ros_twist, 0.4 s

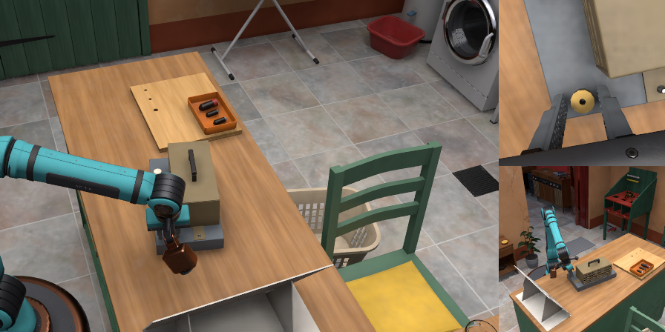R 507 -278 66, 12 23 -97, 89 -45 0, 35. Base. Camera -6 -1228 1312, 47 57 -67, 80 -60 5

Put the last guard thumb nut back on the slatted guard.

twist: {linear: {x: 0.001, y: 0.000, z: 0.000}, angular: {x: 0.00, y: 0.00, z: 0.00}}
gripper: {position: 0.019}
cmd_vel: {linear: {x: 0.000, y: 0.000}, angular: {z: 0.000}}
